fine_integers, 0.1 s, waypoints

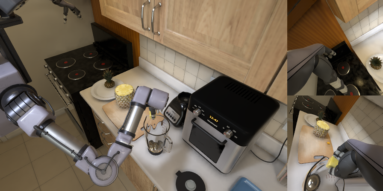R 487 -425 1172, 0 0 -100, 71 70 0, 27, tips 15 23 124, 22 66 126, 5 63 125, -12 57 122, -31 59 109. L 592 425 1431, 0 0 -100, -100 0 0, 96, tips 15 12 123, 26 -105 124, 5 -106 125, -16 -106 122, -40 -102 103. Base. Camera 18 -826 1841, 53 53 -66, 69 -72 -2
48750,-42463,117239,12179,28955,-44,2688,1492,2250,12441,2214,6591,12588,500,6286,12547,-1168,5733,12170,-3053,5882,10949,59228,42479,143092,22206,-22210,28,9600,1501,1196,12309,2592,-10541,12444,500,-10618,12530,-1612,-10635,12167,-3972,-10202,10318,0,0,0

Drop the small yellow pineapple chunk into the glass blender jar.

47643,-46106,115826,10129,29697,-7,1305,1666,3793,12132,2112,5665,12352,500,5870,12344,-1186,5728,12173,-3072,5874,10950,59248,42487,143102,22214,-22215,1,9600,1500,1195,12310,2592,-10540,12445,500,-10616,12531,-1612,-10635,12167,-3972,-10201,10319,-37,-46,2
